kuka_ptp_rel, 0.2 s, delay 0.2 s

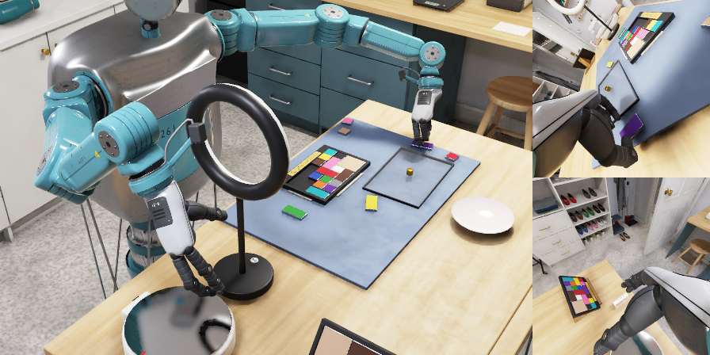R joints 103 43 -39 52 57 -102 71, 631 -432 328, 25 61 -75, 50 -75 -44, 96, tips 15 -12 123, 21 106 124, 4 106 125. L joints 90 61 -96 47 135 -71 -106, 548 492 27, 21 5 -98, -24 97 0, 20, tips 17 -22 107, 17 -71 108, 7 -43 74. Torso joints 284. Base. Camera 1172 -1025 1010, -50 66 -57, 80 60 -1

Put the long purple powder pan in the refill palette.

R: PTP_REL {A1 0.02, A2 -0.05, A3 -0.03, A4 -0.08, A5 -0.03, A6 0.03, A7 -0.02}
L: PTP_REL {A1 -0.66, A2 -0.41, A3 0.22, A4 -0.74, A5 0.23, A6 0.09, A7 -0.56}
L: GRIP(12.3)
L: SET_thumb({thumb_x 0.0, thumb_y -3.6, thumb_z 0.0})
L: SET_index({index_x 1.1, index_y 4.5, index_z 0.0})
